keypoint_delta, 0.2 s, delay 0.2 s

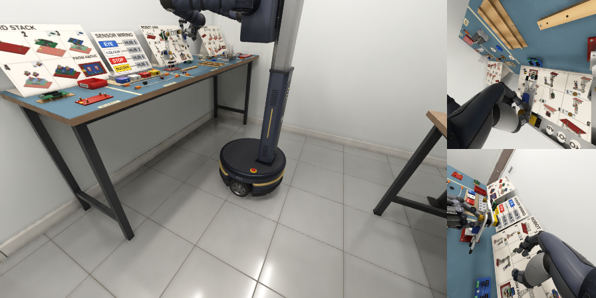R -289 25 1709, -23 97 -11, -87 -25 -43, 34, tips 15 23 124, 23 71 125, 6 71 125, -10 40 66, -21 39 60. L -278 51 1546, -88 1 47, -40 -54 -74, 1, tips 20 -37 124, 16 -59 124, 6 -45 63, -10 -42 56, -22 -42 51. Base. Camera 1127, 1 55 83, 100 -2 0

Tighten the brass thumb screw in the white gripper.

R501499500500501500500501500t500500500i500499500r500500500l500500500 L503496503496499493503498506t500505500i499495500m500500501r500501501l501501501 B500500500
